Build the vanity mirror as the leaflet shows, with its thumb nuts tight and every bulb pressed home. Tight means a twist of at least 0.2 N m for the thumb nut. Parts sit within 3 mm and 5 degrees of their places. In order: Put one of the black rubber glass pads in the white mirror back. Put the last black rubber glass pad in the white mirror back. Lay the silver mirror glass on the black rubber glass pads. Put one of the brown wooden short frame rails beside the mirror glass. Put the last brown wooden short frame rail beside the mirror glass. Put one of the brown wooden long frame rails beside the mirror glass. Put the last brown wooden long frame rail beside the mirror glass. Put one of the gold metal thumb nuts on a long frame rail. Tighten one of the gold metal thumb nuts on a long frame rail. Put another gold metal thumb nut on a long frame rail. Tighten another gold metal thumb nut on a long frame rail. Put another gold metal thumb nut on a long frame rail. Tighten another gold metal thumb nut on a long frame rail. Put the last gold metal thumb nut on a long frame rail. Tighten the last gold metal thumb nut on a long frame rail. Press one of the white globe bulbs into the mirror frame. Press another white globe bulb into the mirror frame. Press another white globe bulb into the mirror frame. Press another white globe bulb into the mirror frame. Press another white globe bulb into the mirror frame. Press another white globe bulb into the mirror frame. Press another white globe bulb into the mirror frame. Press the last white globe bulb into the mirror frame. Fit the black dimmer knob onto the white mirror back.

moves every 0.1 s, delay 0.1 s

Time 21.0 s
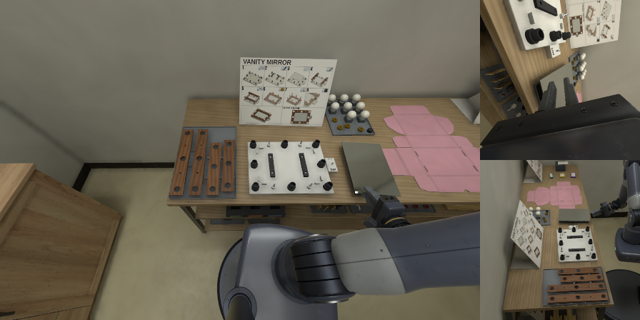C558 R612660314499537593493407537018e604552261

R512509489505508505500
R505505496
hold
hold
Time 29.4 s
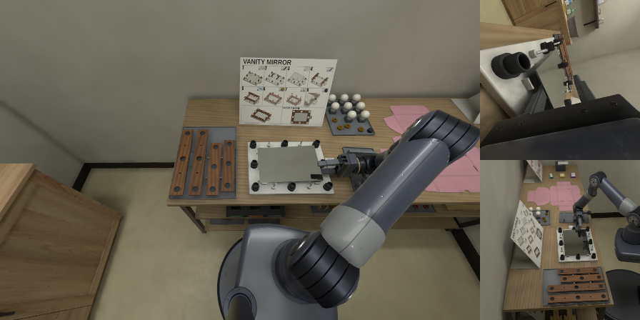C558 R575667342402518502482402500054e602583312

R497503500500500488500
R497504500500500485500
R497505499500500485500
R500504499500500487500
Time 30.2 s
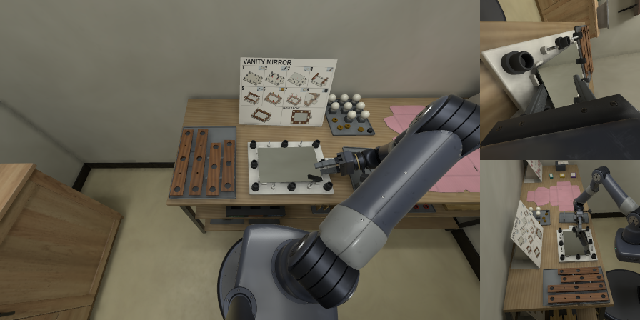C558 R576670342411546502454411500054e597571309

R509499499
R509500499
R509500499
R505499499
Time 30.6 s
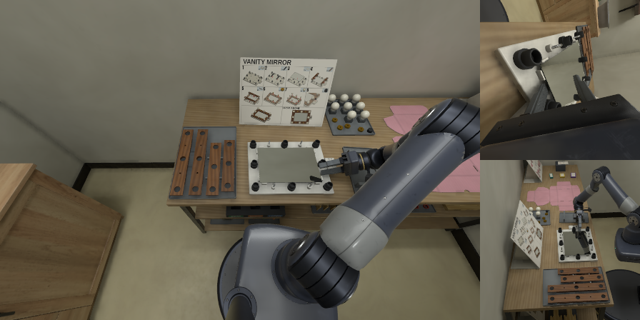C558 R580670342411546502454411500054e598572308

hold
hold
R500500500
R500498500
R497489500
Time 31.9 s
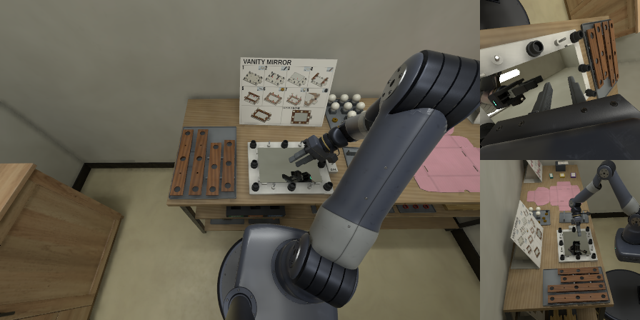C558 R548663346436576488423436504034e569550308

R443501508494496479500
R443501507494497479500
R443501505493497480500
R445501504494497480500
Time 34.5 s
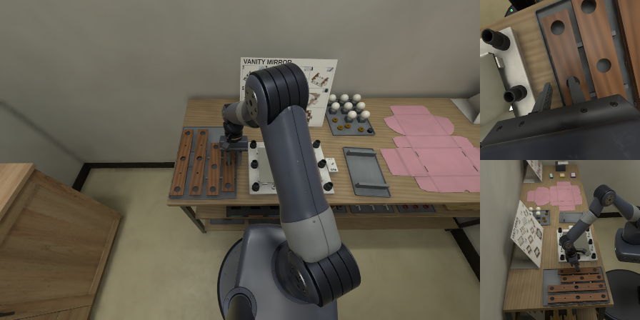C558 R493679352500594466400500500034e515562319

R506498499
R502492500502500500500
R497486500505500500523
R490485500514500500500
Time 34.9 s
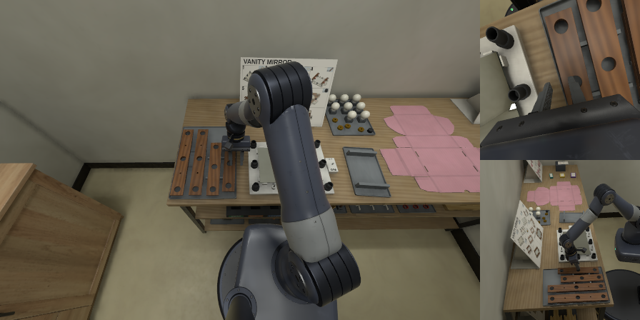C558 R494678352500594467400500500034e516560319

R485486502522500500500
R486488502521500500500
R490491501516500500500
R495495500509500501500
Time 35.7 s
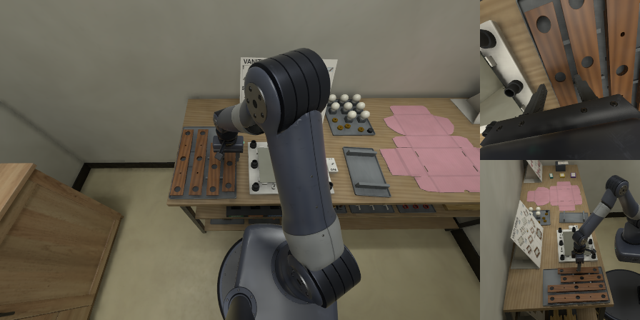C558 R487671354499600500400499500057e515548305

R502502508500500499500
R503506515500501499500
R502513512
R500517504
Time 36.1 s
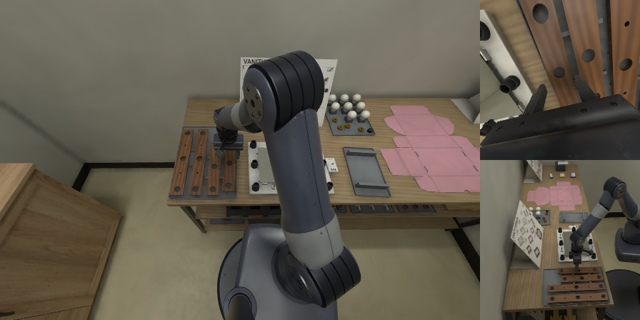C558 R488673358500600500400500501057e514551307

R500516500
R500511499
R501505499
hold
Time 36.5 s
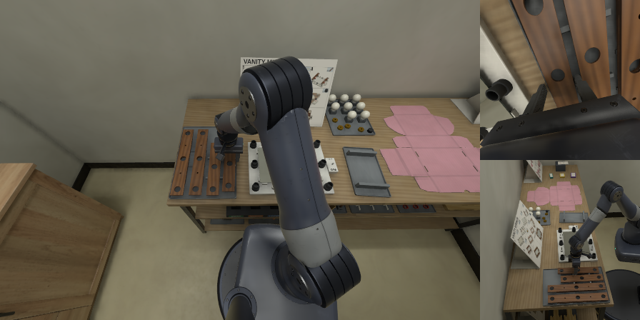C558 R488679358500600500400500501057e512555311

hold
hold
R500499499501500500460
R500500499501500500460
R501500500500500500460
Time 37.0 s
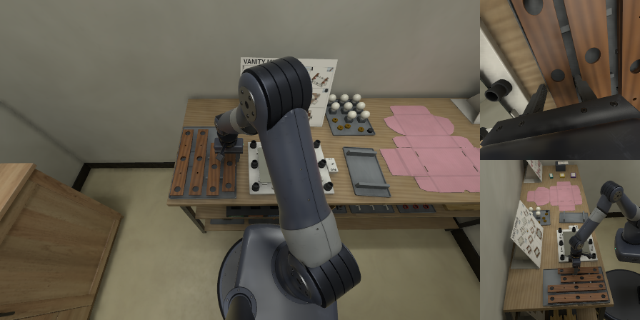C558 R488679358500600501400500501052e512555311

R501499500500500500460
R501500499500500500490
R501500499500500500490
R501499499500500500490
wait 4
R502488500
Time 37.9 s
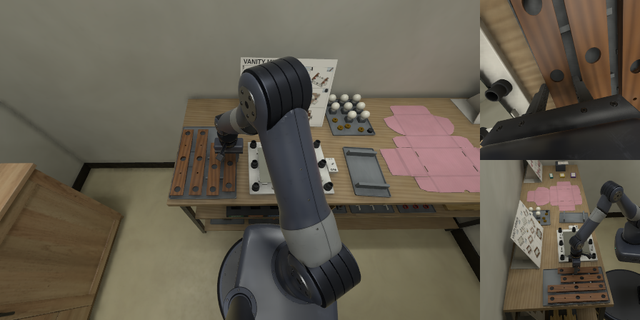C558 R488679358501600500400501501049e512555311

R506476500
R521467498
R537466497
R552477498
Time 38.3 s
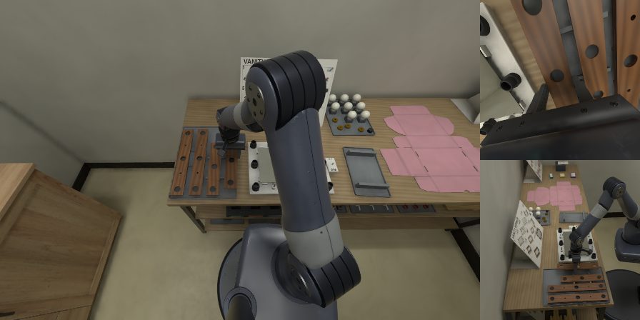C558 R492671358500600501400500501049e517549307

R562491499499499500500
R566497498
R566497497
R566499497
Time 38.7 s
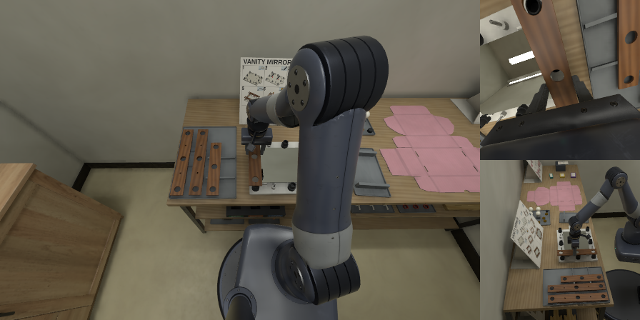C558 R517665358499600500400499500049e531543303

R565500498501499499500
R567500499
R567499498
R565500498
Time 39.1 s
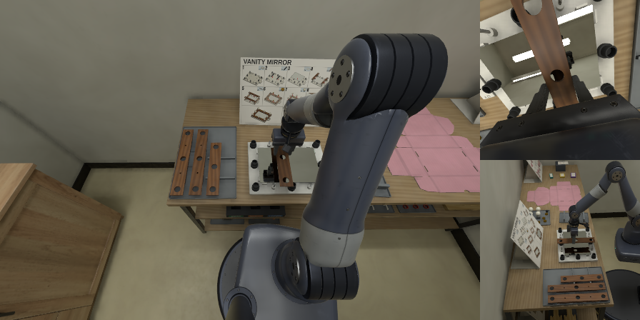C558 R546664357500600501400500499049e544541302

R565500499
R563500499500499499500
R557501499
R542506499
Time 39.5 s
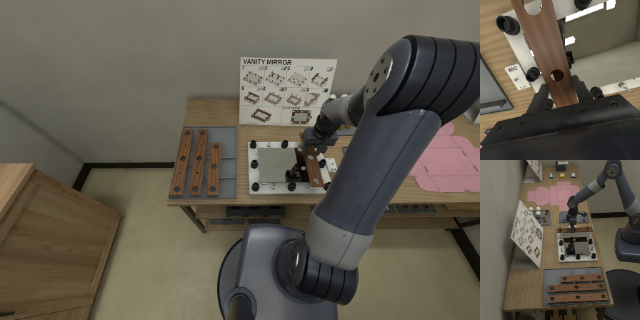C558 R574664357500600501400500499049e557543302

R526511499
R512508499
hold
hold
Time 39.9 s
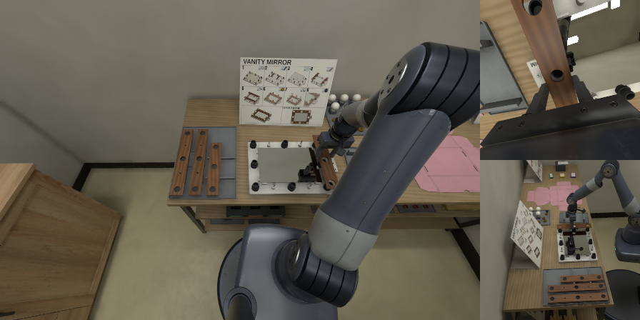C558 R586668356500600501400500499049e564546304

hold
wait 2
R499500500
hold
hold
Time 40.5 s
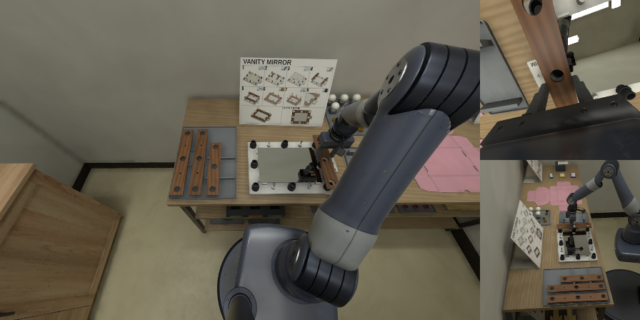C558 R586668357500600501400500499049e564546304

R500499499
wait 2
R500503500
R500506500
R500507500499500500500
R500506500
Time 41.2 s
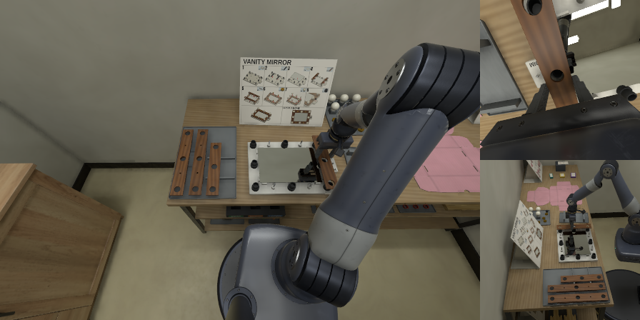C558 R586669357500600501400500499049e564547305

R500507500
R500508500
R501510500
R501509500
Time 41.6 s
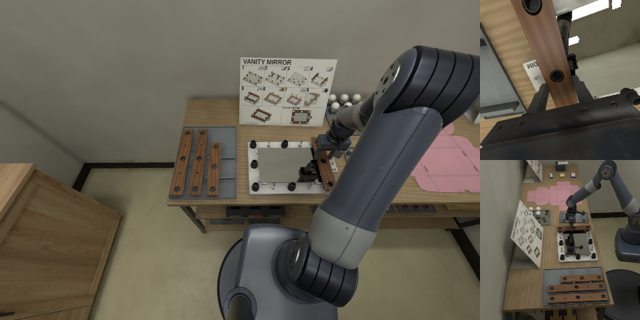C558 R586673357500600500400500499049e565549308

R501505500
hold
hold
R500501500501500500515
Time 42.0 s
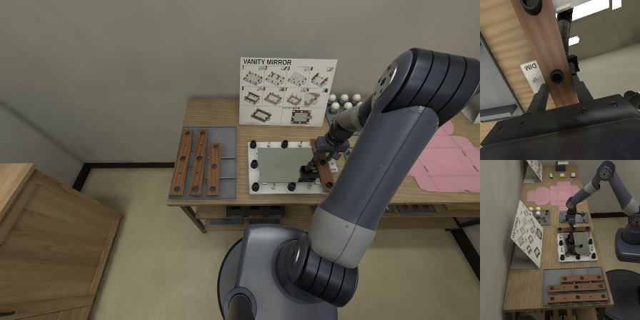C558 R586675357500600500400500498049e566550309

R500500500500500500511
R500500499
R500500499500500500500
R499493499
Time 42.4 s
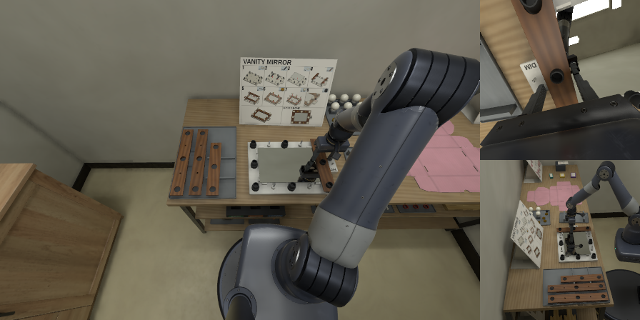C558 R586675357500600500400500498060e566550309

R498482499
R485478498
R462482496
R445489495500500500497
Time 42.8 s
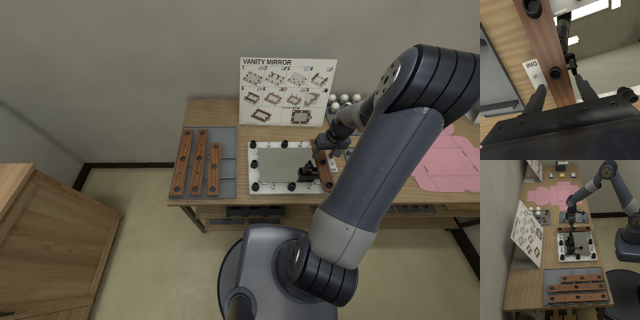C558 R584670357500600500400500499060e563547306

R438495495500500500507
R436498495
R435500495
R436500495
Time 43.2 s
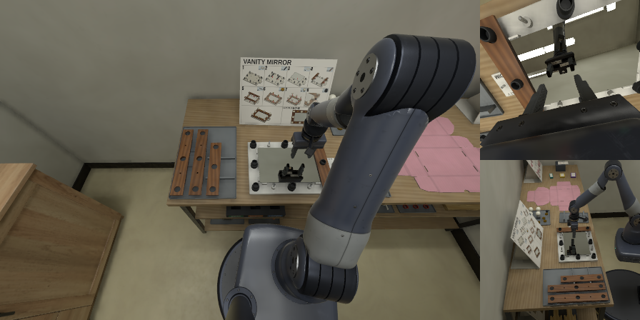C558 R558667355501600500400501498057e549542303

R436501494
R435501495
R435500496
R434500496
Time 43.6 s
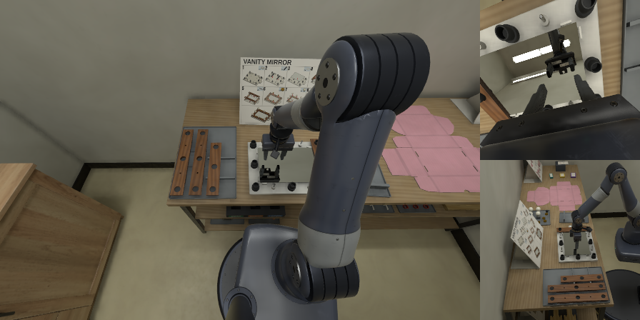C558 R529667353501600500400501498057e536541302

R436500495
R437501496
R437500497
R437500496
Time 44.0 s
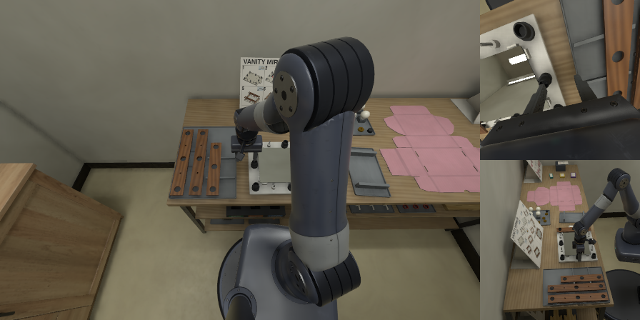C558 R501667351501600500400501498057e522544301

R438499495
R450502496
R469508498
R484509499
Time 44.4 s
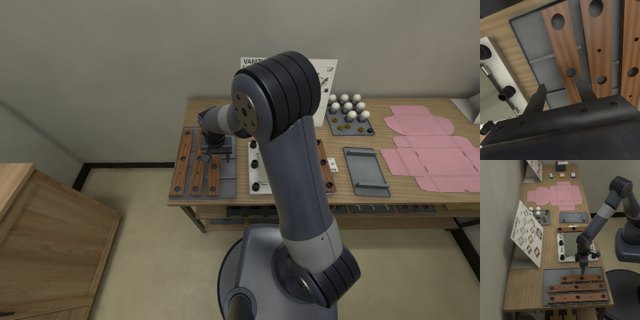C558 R476668349501600500400501498057e509548301

hold
R499500500
hold
R501500499
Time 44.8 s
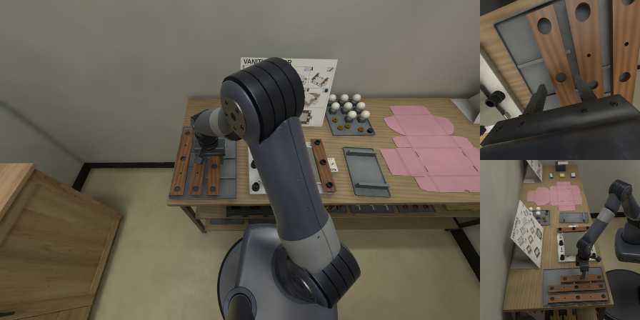C558 R471670349501600500400501498057e506550302

R501504499
R500510501
R499515502
R499516501500500501500
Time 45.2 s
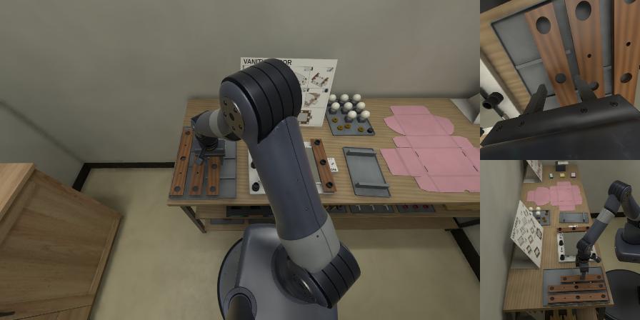C558 R471672349500600500400500498057e506552303

R499515501
R500511500
R501507499
R501502499
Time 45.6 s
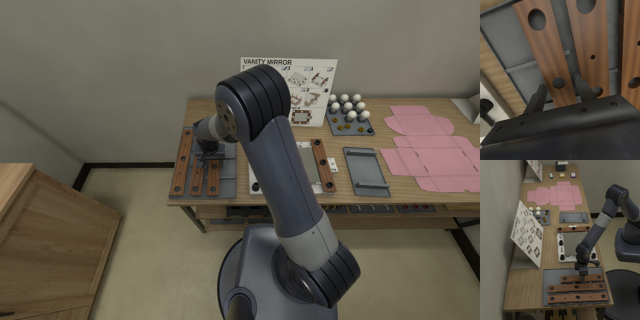C558 R471679350500600500400500498057e503555306

hold
R501499499500500500460
R501499499500500500460
R501499499500500500460
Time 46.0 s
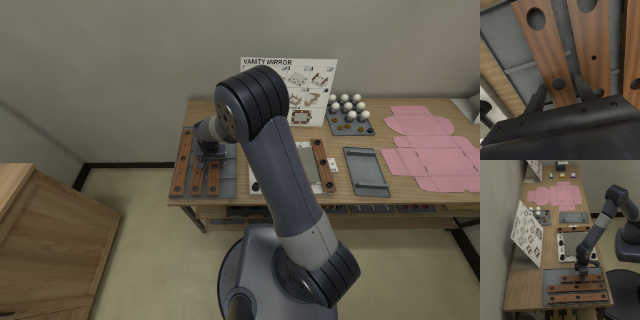C558 R471680350500600500400500498054e503556307

R500499500500500500490
R500499500500500500490
R501500499500500500490
hold
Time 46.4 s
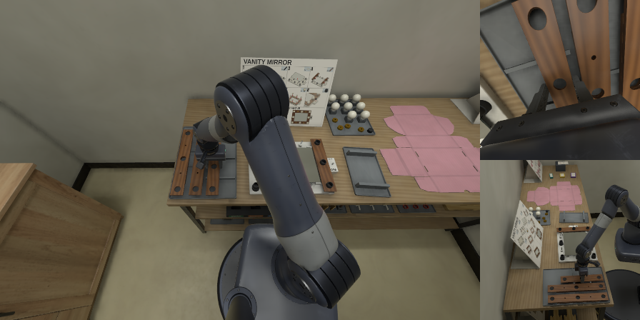C558 R471680350500600500400500498049e503556307

hold
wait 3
R502487500
R507474500
R523467500
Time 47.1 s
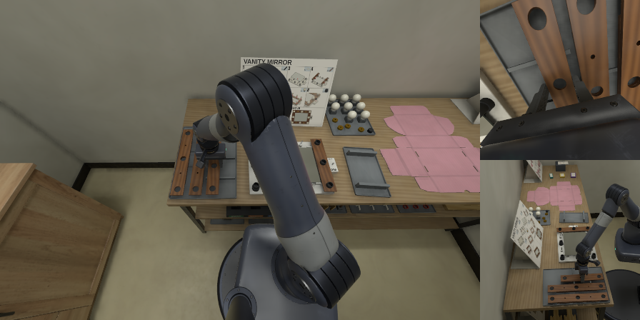C558 R471676350500600500400500498049e504555306

R540467501
R553478502
R562492501
R564500502
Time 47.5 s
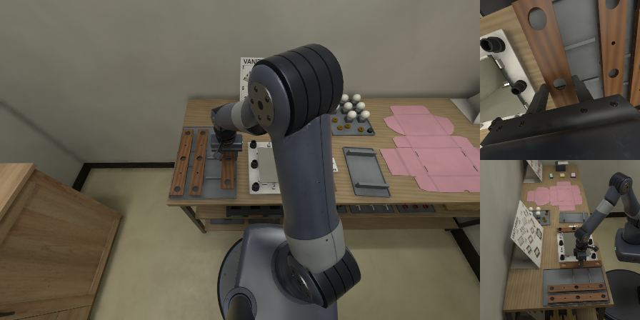C558 R490665351499600500400499498049e516545301

R562501503
R546506502
R528510501
R512508500
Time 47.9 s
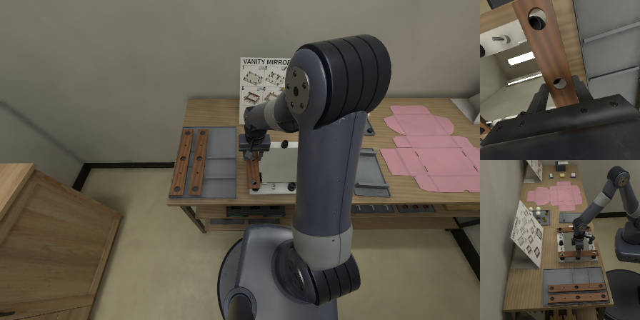C558 R512667352499600499400499498049e527542301

R504502500
hold
hold
R500503498
R499507498
